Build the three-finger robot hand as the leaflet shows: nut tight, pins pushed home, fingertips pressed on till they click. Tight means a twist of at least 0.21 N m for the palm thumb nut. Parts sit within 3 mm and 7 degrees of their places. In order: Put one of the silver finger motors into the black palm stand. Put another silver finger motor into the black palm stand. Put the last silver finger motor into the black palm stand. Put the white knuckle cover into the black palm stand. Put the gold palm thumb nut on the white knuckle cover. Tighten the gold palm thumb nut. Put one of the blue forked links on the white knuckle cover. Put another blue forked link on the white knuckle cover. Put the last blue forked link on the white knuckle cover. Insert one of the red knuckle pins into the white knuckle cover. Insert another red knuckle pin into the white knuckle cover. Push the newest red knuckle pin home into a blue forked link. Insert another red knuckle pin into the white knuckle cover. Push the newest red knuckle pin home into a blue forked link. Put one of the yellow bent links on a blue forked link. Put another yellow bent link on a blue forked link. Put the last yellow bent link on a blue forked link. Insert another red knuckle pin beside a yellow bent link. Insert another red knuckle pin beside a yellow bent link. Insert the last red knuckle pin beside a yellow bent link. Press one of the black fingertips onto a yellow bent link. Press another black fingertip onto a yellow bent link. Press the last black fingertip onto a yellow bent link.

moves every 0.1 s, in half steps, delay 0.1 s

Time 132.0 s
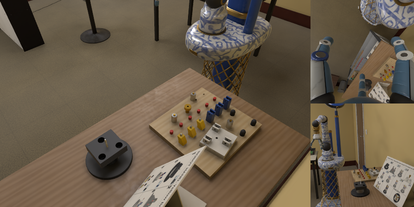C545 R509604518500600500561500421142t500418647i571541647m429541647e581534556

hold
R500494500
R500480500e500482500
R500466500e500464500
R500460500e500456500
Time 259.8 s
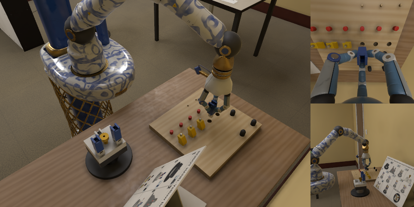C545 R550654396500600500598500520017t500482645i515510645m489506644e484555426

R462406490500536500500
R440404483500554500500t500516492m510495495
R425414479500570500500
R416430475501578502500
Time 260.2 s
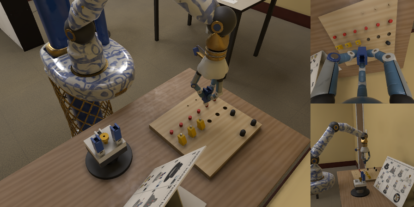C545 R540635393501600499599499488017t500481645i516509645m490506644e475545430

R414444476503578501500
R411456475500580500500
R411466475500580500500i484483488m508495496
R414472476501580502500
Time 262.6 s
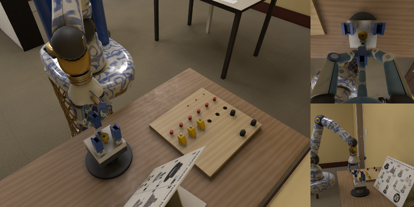C545 R453635367502600499402502482017t500481645i516509645m489506644e442529436

hold
Rt501517491i484481487m504497498
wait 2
R502502499500502500500
R501504497501504502500
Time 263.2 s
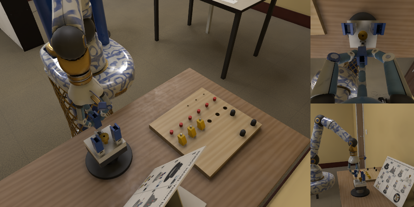C545 R453635367502600499402502482017t500481645i516509645m489506644e442529436

R500506496501504502500e516504492
R498506496503504501500
R499508498
R499508498500502500500
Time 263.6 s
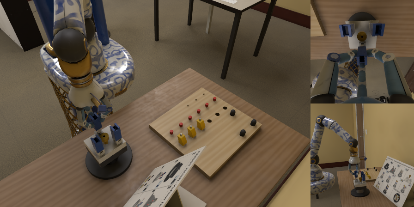C545 R453636366501600500401501485017t500481645i516509645m489506644e444530434

R500508500
R500508500
R500510500
R500510500
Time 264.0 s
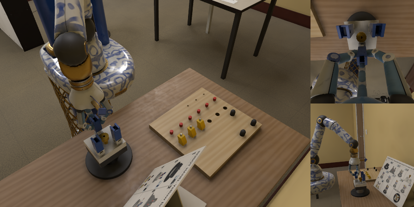C545 R453638366501600500401501486017t500481645i516509645m489506644e445531433

R500510500
R500510500
R500508500
R500506500
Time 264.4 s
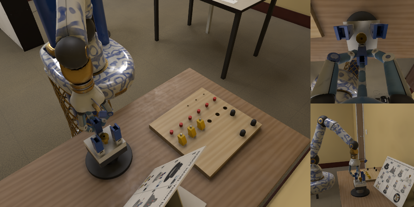C545 R453641366501600500401501486017t500481645i516509645m489506644e446531432

R500506500t500509496i491491495m502498499
Rt500499500i499500500m501500500
Ri501500500m499500500
Rt500499500i502500500m498501500
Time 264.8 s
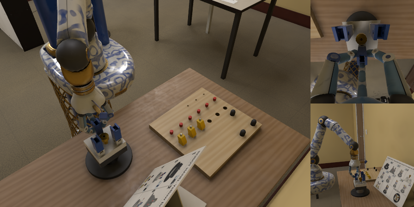C545 R453642366501600500401501486018t500480645i516509646m489506645e447532432

Rt500499500i502500500
Rt500498500i502501500m497502500
Rt500496499i503501499m497502500
hold
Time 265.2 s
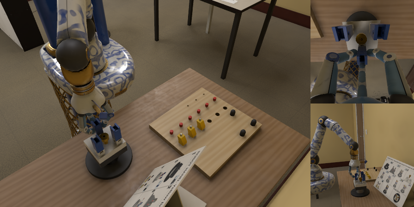C545 R453642366501600500401501486023t500478646i519510646m487507645e447532432

Rt500498500i502501500m494503501
Rm494504501
Rt500500501i501501501m494504501
Rt500499501i501501501m496503501
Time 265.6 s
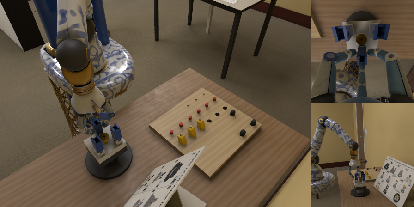C545 R453642366501600500401501486031t500475645i521511645m482510645e447532432

Ri501501501
hold
hold
R500492500
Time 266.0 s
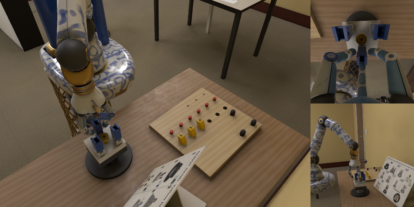C545 R453642366501600500401501486035t500474646i522512647m478513646e447532432

R500482500
R500462500
R507446501500498500500t500502500i497499500m502499500
R544446512500488500500t500504500i496498500m504498500
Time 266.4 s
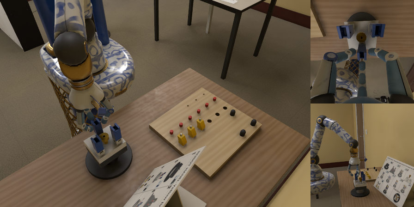C545 R453636366501600500401501486035t500474646i522513647m478513646e445530434

R583460523501478502500i496498500
R611486530501472502500t500501500i499499500m501500500
R624512534500470500500t500505498i493496497m506496497
R624530534500470500500t500501500i499499500m501499500
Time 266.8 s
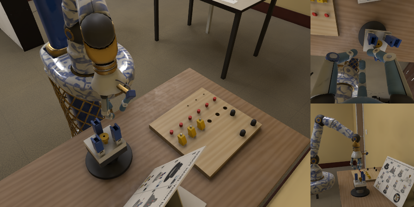C545 R472630371500600500405500469028t500478646i519511647m481511646e445529439

R622542533500468500500t500503499i495497498m504497498
R616556531502470499500t500506498i491495496m508495497
R609570531501472497500t500500501i502501501m499501501
R591586526499476498500t500501500i499500500m501500500
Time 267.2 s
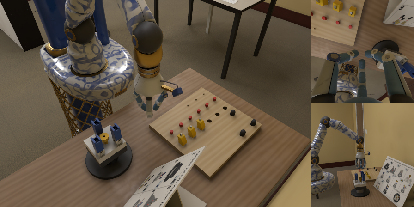C545 R497640379499600501414500449014t500483644i512507644m487507644e457534436

R572596520499482498500t500496502i507504503m494503503
R543588510499490498500
R518570504
R503546501
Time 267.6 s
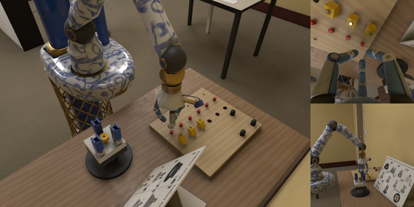C545 R511659382499600500420499439024t500480646i517510646m483510646e472543432

R500524500
R499510498499498498500
hold
hold
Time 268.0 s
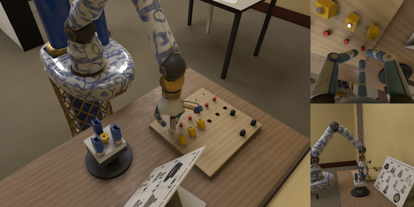C545 R511664382500600500421500439025t500479646i518510646m482510647e475545429

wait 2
R499504498
R501510497
R503518496
R503524496
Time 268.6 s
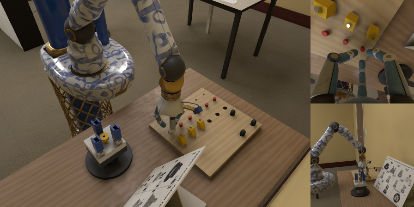C545 R511665382500600500421500439025t500479646i518510646m482510647e475546429

R501522497
R499516498
hold
hold
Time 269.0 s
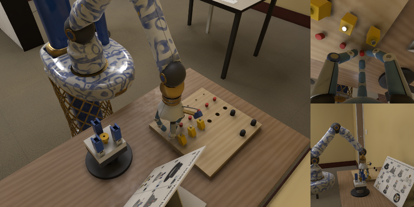C545 R511670382500600500421500439025t500479646i518510646m482510647e477548427

hold
Rt500505500i496498500m504498500
hold
Ri496498500m505498500
Rt500505500i496498500m505498500
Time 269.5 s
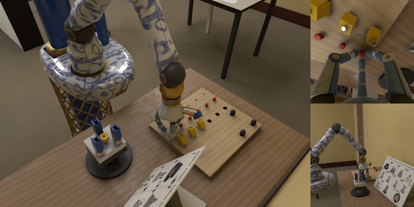C545 R511670381500600500421500439020t500483646i516509647m484509647e477548427

Rt500505500i496498500m504498500
Ri496497500m504497500
Rt500501499i498498499m502499499
Rt500504497i494496496m505497497
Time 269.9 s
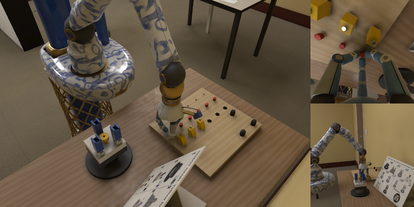C545 R511670382500600500421500439012t500486647i513508647m489507647e477548427

Rt500508495i490493493m508495494
hold
R500496500t500507497i493494496m504497498
R500492500
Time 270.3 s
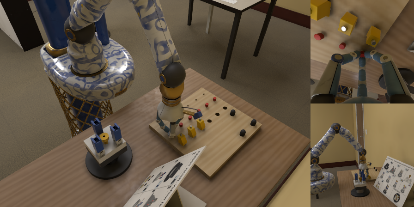C545 R511670382500600500421500439007t500487646i511508646m493504644e477548427

R500482500t500505498i495494497m502499499
R500474500m502499499
R500472500
R500478500i495494497
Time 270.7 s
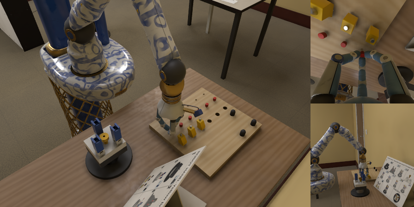C545 R511666382500600500421500439008t500487646i511508646m493504644e476547428

R500488500
hold
hold
Rt500507497i495493496
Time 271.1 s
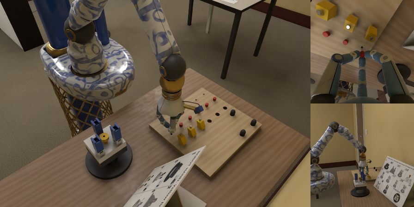C545 R511663382500600500421500439008t500487646i512508646m493504644e475545429

Rm503498498
R498496501i494492496
R498490501
R500474500502502499500
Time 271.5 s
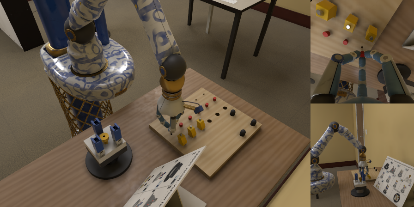C545 R511663382500600500421500439007t500487646i512508646m493504644e474545429

R499452498
R488428495503508496500t500508496m503498498
R478404491506516495500i493491495m504497498
R460390482514528488500i492491495
